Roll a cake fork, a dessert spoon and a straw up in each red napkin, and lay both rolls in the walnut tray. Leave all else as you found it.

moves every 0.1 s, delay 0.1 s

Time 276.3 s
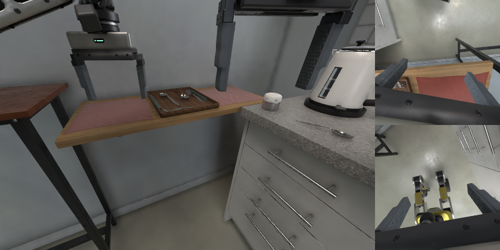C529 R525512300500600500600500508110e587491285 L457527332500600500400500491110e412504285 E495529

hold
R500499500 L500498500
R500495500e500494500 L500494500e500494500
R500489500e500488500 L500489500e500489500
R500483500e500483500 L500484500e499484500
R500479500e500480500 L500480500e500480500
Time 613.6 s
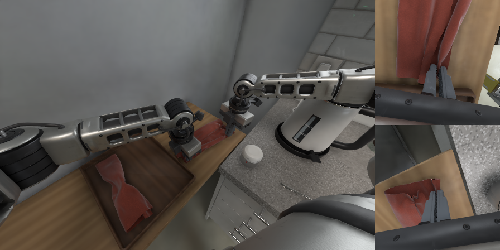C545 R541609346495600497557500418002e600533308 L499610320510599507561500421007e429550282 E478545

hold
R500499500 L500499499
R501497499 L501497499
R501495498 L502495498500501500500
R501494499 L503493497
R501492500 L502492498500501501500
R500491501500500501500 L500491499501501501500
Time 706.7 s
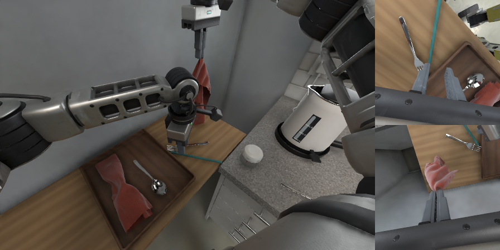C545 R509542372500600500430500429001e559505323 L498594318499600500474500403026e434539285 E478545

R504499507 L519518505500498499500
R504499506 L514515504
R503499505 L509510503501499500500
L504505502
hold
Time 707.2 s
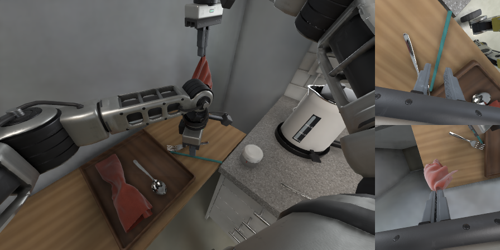C545 R510541375500600500430500429001e558505324 L504600320500600500476500403026e441542285 E478545

hold
hold
R500500500
L500500500
hold
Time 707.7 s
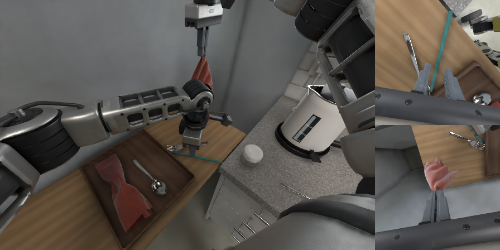C545 R510541375500600500430500429001e558505324 L504600320500600501476500403026e441542285 E478545

hold
hold
hold
hold
hold
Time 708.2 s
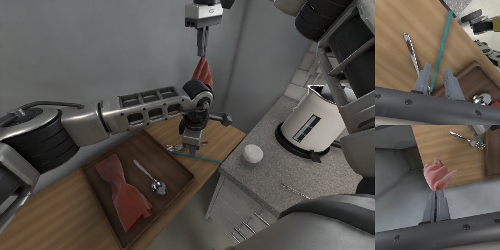C545 R510541375500600500430500429001e558505324 L504601320500600501476500403026e441542285 E478545

hold
hold
hold
hold
hold
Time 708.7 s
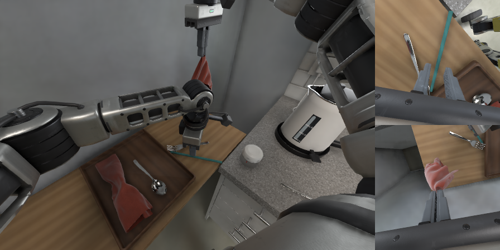C545 R510541375500600500430500429001e558505324 L504601320500600501476500403026e441542285 E478545

hold
hold
hold
L500504499
L500509498
L501514498
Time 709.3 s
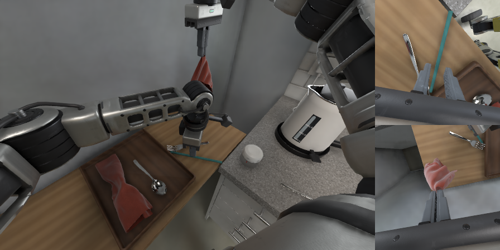C545 R510541375500600500430500429001e558505324 L504602320500600500476500403026e441543285 E478545

L502516499
L502514499
L501510499
L500507499
L500505500
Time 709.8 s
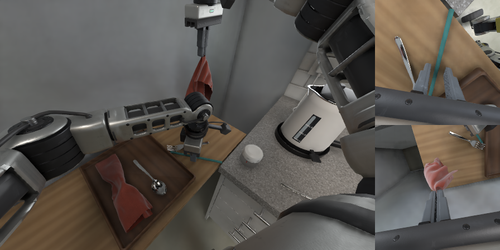C545 R510541375500600500430500429001e558505324 L505609319500600500476500403026e442547285 E478545

hold
hold
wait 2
L500500500500500500495
hold
L500500500500500500495
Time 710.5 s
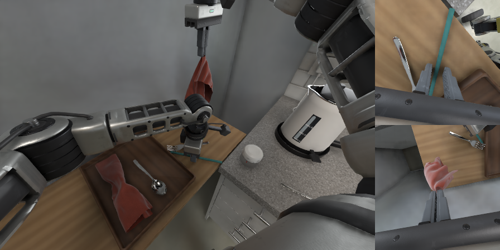C545 R510541375500600500430500429001e558505324 L505610320500600500476500403021e442547285 E478545

hold
L500500500500500500495
hold
L500500500500500500497
hold
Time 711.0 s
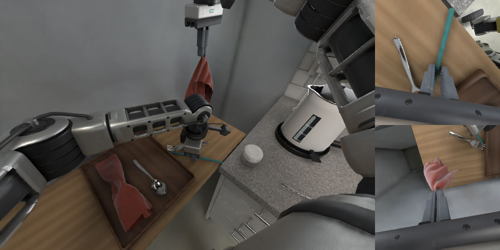C545 R510541375500600500430500429001e558505324 L505610320500600500476500403008e442547285 E478545

L500500500500500500497
hold
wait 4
L504497500499500500500
L507492500
L504483500500502500500
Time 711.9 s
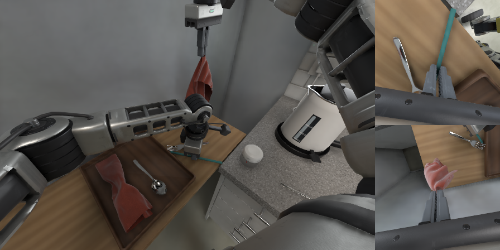C545 R510541375500600500430500429001e558505324 L506609320500600500476500403007e444546285 E478545

L497476500500504500500
L489478501500507500500
L483484503500509500500
L477491503500511500500
L472496502500513500500
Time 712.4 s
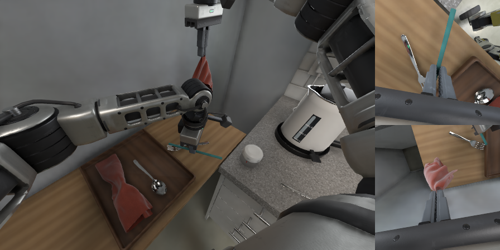C545 R510541375500600500430500429001e558505324 L501599320500600500465500406007e436541285 E478545

L468498500500515500500
L467499499499515500500
L467500499499514501500
L469501499500514501500
L469506499500512500500
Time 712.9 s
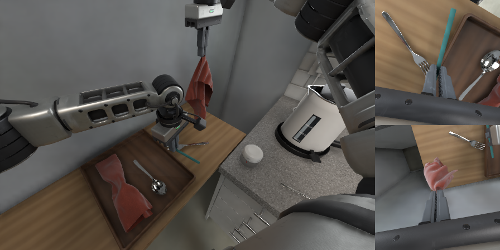C545 R510541375500600500430500429001e558505324 L484598320500600500441500419007e421540282 E478545

L470512499500510500500
L480518499499507500500
L491520499499504500500
L497517499
L499513499
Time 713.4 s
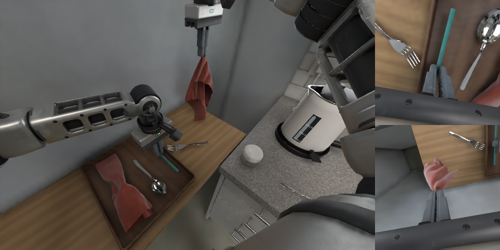C545 R510541375500600500430500429001e558505323 L473606320500600499430499429007e415543278 E478545

L500508499
hold
hold
hold
L500500500501500500507
hold
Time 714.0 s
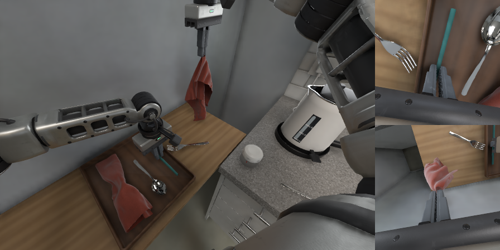C545 R510541375500600500430500429001e558506324 L473608319500600499430499428007e415544278 E478545

L500500500500500500500
hold
L500500500500500500507
hold
hold
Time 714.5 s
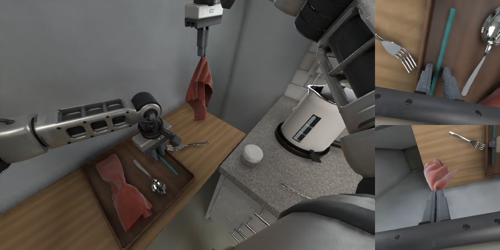C545 R510541375500600500430500429001e558505324 L473608319500600500430500428021e414544278 E478545

hold
L500495501
L501489501
L502484502500499500505
L502483502500497500503
L504487503500492500500
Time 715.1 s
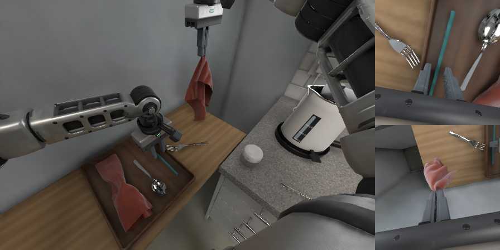C545 R510541375500600500430500429001e558506324 L473602320500600500432500427025e415541279 E478545

L507492504500488500500
L511495506500486500500
L514496508500485500500
L515497508500485500500
L516497508500486500500
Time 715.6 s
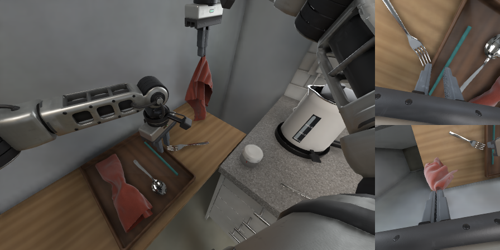C545 R510541375500600500430500429001e558505324 L479599323500600500453500412024e421540281 E478545

L516498509500486500505
L516499509500485500500
L516501507500485500500
L515501506501486500497
L515502506501486500500
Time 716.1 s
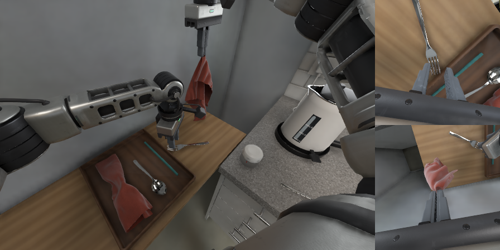C545 R510541375500600500430500429001e558505324 L488599328500600500479500402027e431540284 E478545

L516503507500486500500
L516504507500486500500
L516504507500486500500
L516505507501486500500
L515504506501488500500
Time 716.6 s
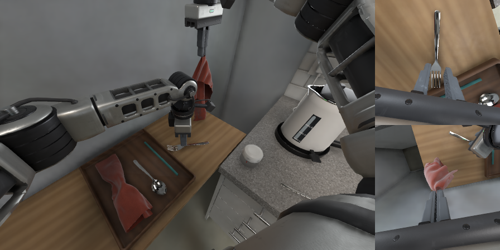C545 R510541375500600500430500429001e558505324 L497601332500600500506500400026e442542286 E478545

L511503505500492500500
L507502503500494499500
L504501501
hold
L500500500
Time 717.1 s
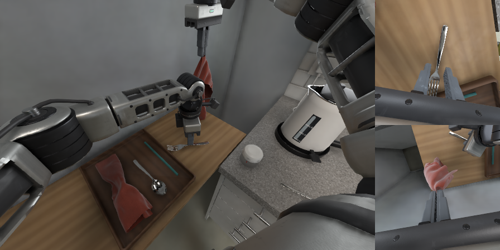C545 R510541375500600500430500429001e558505324 L501602333500600500515500401026e446542286 E478545

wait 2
L500502500
L500504500500499501500
L500506499
L500507498500499500500
L500509498500498500500
